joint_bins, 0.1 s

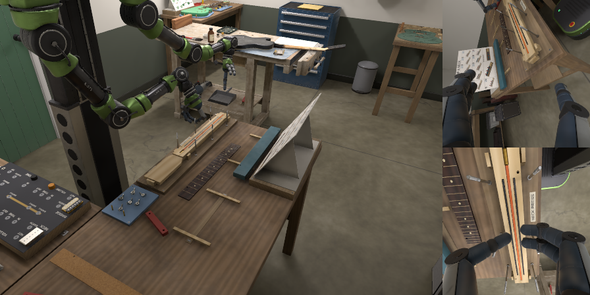R joints -73 22 86 -38 -93 -113, 304 276 999, 1 1 -100, -100 1 -1, 13, tips 0 -16 130, 12 15 131, -12 15 131. L joints 80 46 46 7 -112 -127, 262 715 1049, 47 -72 -52, -47 30 -83, 126, tips 0 75 145, 12 -74 147, -12 -74 147. Torso joints 744. Base. Camera 1050 -846 1787, -38 73 -57, 88 48 2

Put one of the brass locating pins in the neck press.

132 118 142 128 124 125 26 128 128 128 128 128 128 128 128 128 128 128 128 128 128 128 255 128 128 128 128 128 128 128 128 128 128 128 128 128
